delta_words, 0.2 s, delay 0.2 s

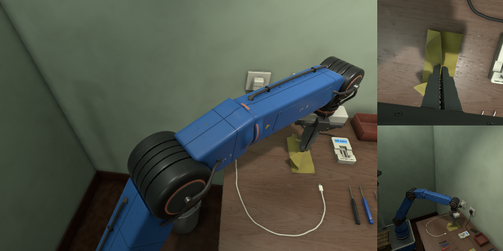R 357 636 508, 0 100 0, 99 0 -16, 3. Camera 1449, -3 71 70, 100 5 0

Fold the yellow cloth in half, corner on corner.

R right 15 down 32 near 3 tipaway 0 open 2
